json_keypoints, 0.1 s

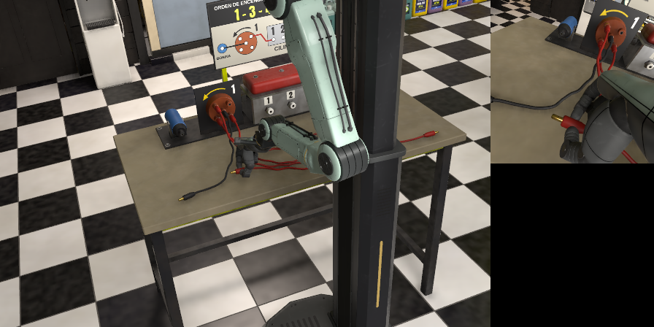R 203 -247 55, 30 2 -95, 1 -100 -2, 3, tips 22 40 128, 24 71 130, 8 54 76, -13 52 67. Base. Camera 458 1224 1074, -15 -82 -55, -97 24 -9
{"arm": {"points": [166.2, -249.3, 169.2, 202.4, -235.2, 55.0, 202.7, -258.4, 54.6], "thumb": [22.0, 40.3, 127.9], "index": [24.1, 71.0, 130.2], "middle": [8.0, 54.2, 75.8], "ring": [-13.4, 52.0, 67.1]}, "base": [0.0, 0.0, 0.000]}

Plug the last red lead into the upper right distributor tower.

{"arm": {"points": [159.8, -274.2, 180.8, 199.5, -261.7, 67.8, 197.0, -281.5, 66.5], "thumb": [23.2, 48.4, 124.6], "index": [25.4, 63.9, 127.1], "middle": [8.1, 53.5, 76.5], "ring": [-13.3, 51.4, 67.4]}, "base": [0.0, 0.0, -0.001]}
